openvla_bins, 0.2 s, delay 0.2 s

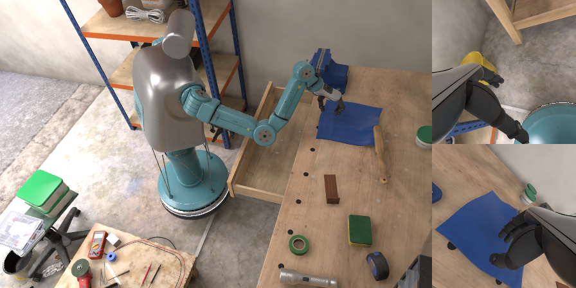R 460 -139 1360, 18 63 75, 92 17 -36, 35, tips 15 22 124, 21 72 126, 4 72 126. L 40 -32 1892, -9 72 69, -92 21 -34, 96, tips 15 12 123, 21 -106 124, 4 -106 125. Camera 1960, -17 -63 -76

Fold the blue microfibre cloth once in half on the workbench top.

129 134 136 129 127 127 92 128 128 128 128 128 128 128 128 128 128 128 128 128 128 128 255 128 128 128 128 128 128 128 128 128
